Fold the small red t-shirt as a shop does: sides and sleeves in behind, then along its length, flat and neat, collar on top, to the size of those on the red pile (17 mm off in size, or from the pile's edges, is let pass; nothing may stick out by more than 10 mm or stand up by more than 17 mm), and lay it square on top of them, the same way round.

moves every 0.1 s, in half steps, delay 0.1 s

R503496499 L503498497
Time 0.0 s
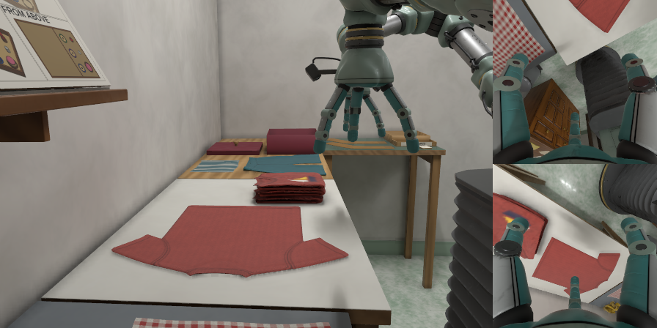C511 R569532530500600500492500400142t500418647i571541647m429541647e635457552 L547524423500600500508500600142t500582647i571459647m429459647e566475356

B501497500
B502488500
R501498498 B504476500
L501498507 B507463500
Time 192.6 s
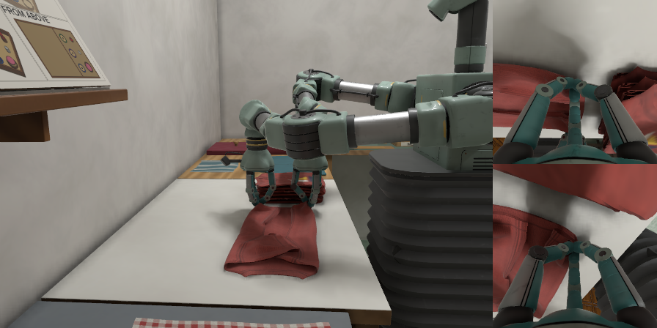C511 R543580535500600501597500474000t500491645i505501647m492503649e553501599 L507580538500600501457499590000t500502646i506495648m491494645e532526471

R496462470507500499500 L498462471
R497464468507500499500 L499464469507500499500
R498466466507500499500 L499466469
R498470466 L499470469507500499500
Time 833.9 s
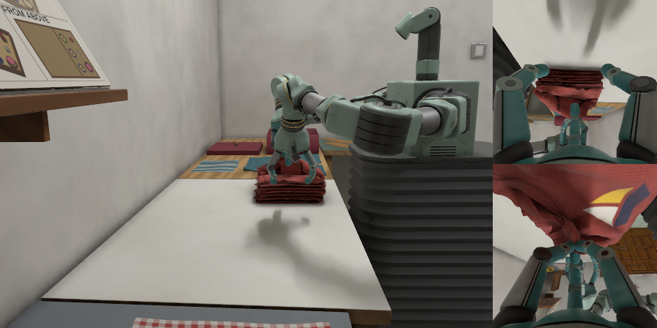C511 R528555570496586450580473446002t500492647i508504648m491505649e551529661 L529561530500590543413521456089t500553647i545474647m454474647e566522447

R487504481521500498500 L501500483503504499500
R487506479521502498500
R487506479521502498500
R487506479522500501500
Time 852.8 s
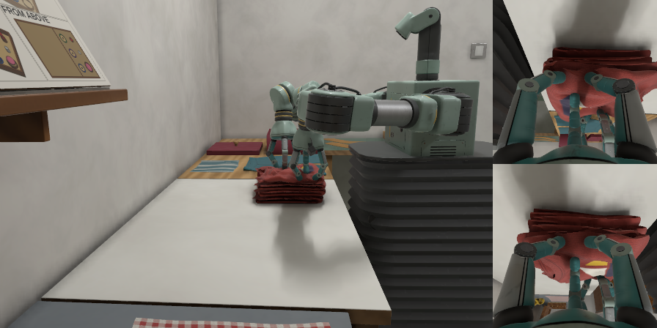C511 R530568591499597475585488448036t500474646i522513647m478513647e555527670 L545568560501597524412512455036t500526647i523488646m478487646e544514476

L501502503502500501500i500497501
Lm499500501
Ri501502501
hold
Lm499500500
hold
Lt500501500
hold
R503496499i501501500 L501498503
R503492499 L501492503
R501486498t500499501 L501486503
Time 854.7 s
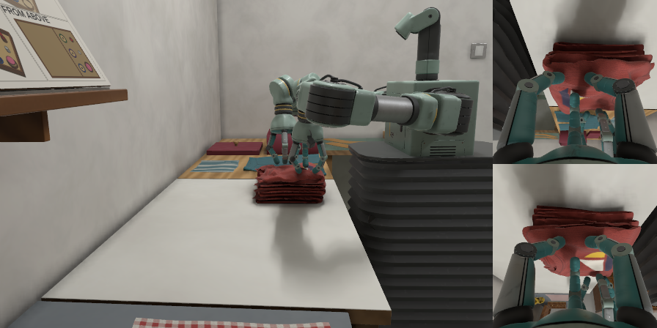C511 R531562592500597476585488448036t500474646i523513647m478513647e555520670 L543561559501597525412512455036t500526647i523486647m478487647e545509475

R525476509 L474480489
R527482508 L472488490
R528488506 L471492491
R529494504 L470496493
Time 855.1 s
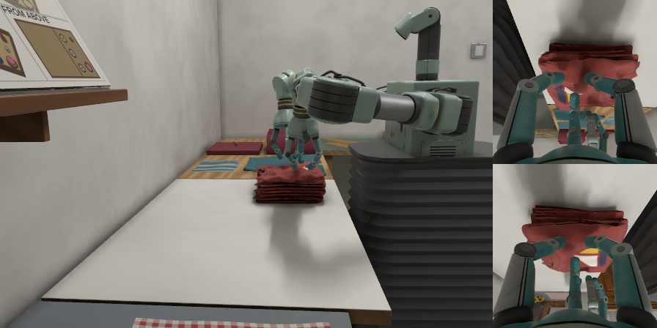C511 R534559593499597476585488448036t500474646i522513647m478513647e556518671 L540559558501597525412513455036t500526647i523486647m478487647e546508474

R530496502 L469498495
R531498503 L471498496
R531498503 L470498498
R531498503e505508509 L470498498
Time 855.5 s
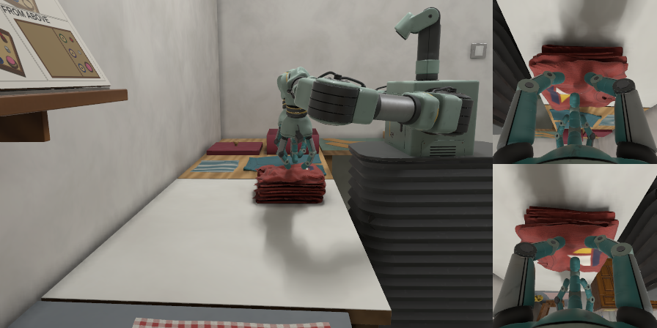C511 R538558593499597476585488448036t500474646i522513647m478513647e557517673 L535558557501597525412513455036t500526647i523486647m478487647e546509473

R530498500 L470498498
R529500500 L472500499
R527500499 L474500499
R525500498 L478500501
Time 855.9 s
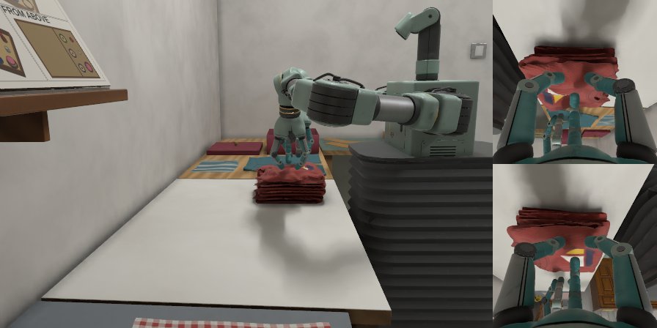C511 R543558594499597476585488448036t500474646i522513647m478513647e558517674 L530559556501597525411513455036t500526647i523486647m478487647e545510474

R522500499 L479498502
R518498499 L487498501
hold
hold
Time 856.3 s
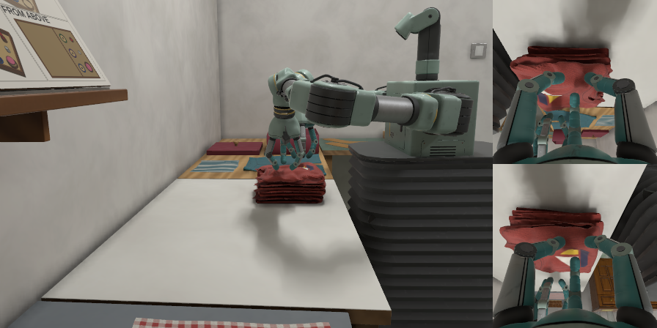C511 R545559594500597476585488448036t500474646i522513647m478513647e558517675 L527559557501597525412513455036t500526647i523486647m478487647e545511475

hold
R503498499
hold
L502498501
R503500499
R503502499 L504500502
R503504497 L504502502
R502506496499500502500 L503506503
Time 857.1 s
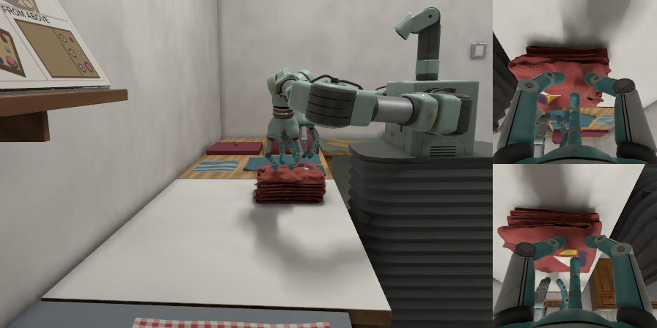C511 R546559594500597476585488448036t500474646i522513647m478513647e558517675 L526559557501597525412513455036t500526647i523486647m478487647e545511475

R502506496 L503508503
R502508496 L505508504
R503510497 L505508504e496518505
R504510495 L505510504
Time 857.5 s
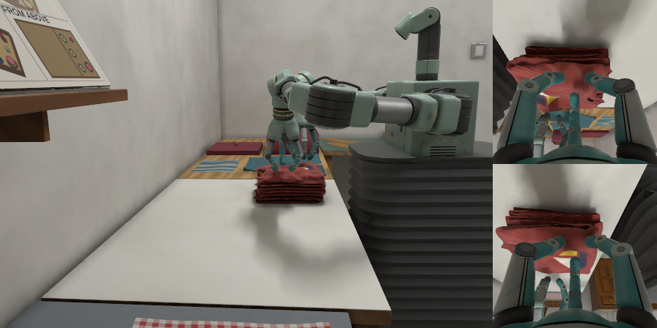C511 R546560593499597476585488448036t500474646i522513647m478513647e558518674 L526560557501597525412513455036t500526647i523486647m478487647e545512476

R504512495 L505510504
R502512495 L503512503497500501500
R502512495 L503512503
R504512495 L503512503
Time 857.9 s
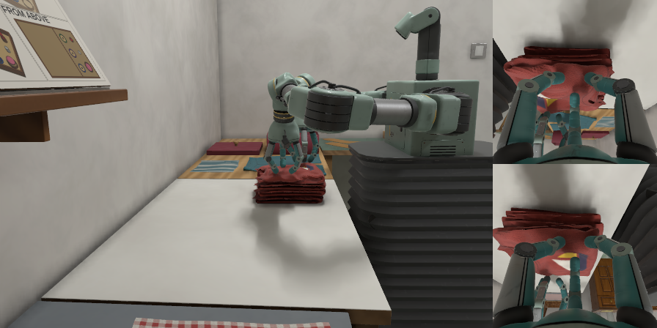C511 R546562593499597476585488448036t500474646i523513647m478513647e558520674 L527562558501597525411512455036t500526647i523486647m478487647e544514476

R504512495 L503512503
R503514497 L503512503
R503512497 L504512502
R503512497 L502512501
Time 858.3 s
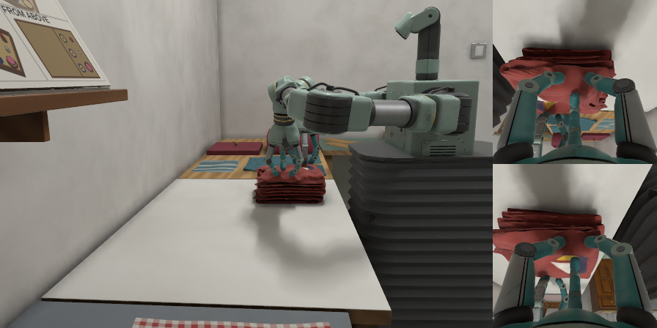C511 R546565592499597476585488448036t500474646i523513647m478513647e557522674 L527565558501597524411512455036t500526647i523486647m478487647e544515477

R503512497 L502510501
R503512497 L502510501
R502510496 L502510501
R503510497 L502508501
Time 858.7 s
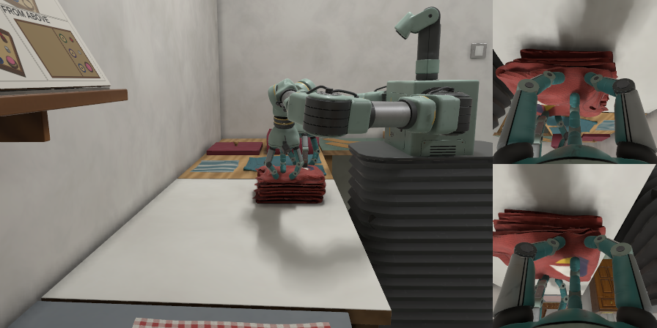C511 R547567592499597476585488448035t500474646i522512647m478513647e557523673 L527566559501597524411512455036t500526647i523486647m478487647e544516477

R503508497i501501500 L502508501
R503506497 L502506501
R503504499 Li500501499
hold
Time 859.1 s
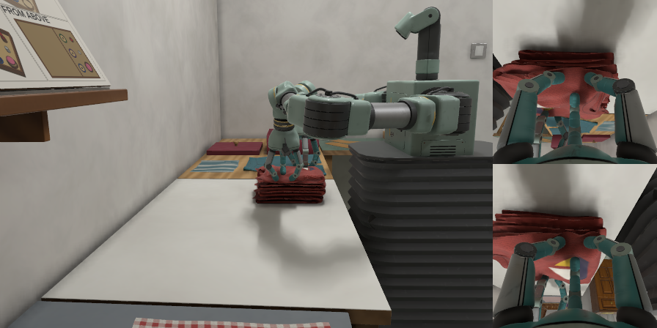C511 R547568591499597476585488448035t500474646i521512646m478513647e557524673 L527568559501597524411512455036t500526647i522487647m478487647e544518477

Rt500499501i502502501
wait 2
Lt500501500
Ri503503502
Rt500499500
hold
Ri503503502 Li500500501
hold
Ri504503502
hold
Li501501500
hold
R503504499497500501500 L502500501502498501500
R503506497 L502502501
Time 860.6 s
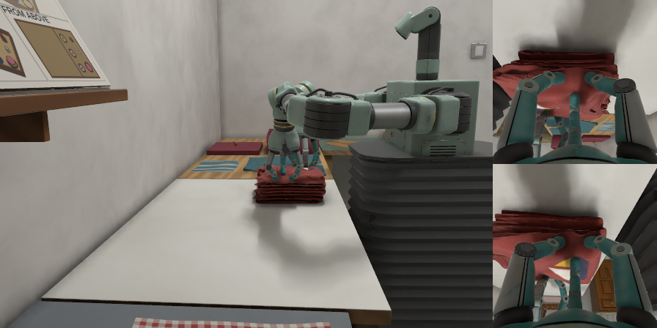C511 R547568591499597476585488448035t500474647i522513646m478513647e557524673 L527568559501597524411512455036t500526647i522487647m478487647e544518477

Ri505503502 L503504499t500499500
hold
R501506498
Ri505504502
hold
